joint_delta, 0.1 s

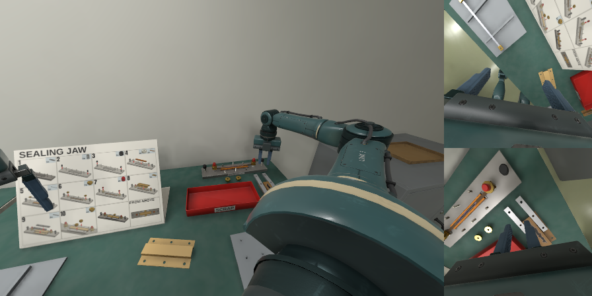R joints 61 100 -66 80 95 -88 48, 298 -650 938, -1 1 -100, -92 -40 1, 26. L joints 112 17 -92 80 -70 98 -116, 479 43 1088, 0 0 -100, 0 -100 0, 110. Torso joints 360. Base. Head -51 28. Camera 86 -71 1316, 55 -69 -47, -78 -63 0

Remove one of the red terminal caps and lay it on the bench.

R521376568323410437529500 B500500500
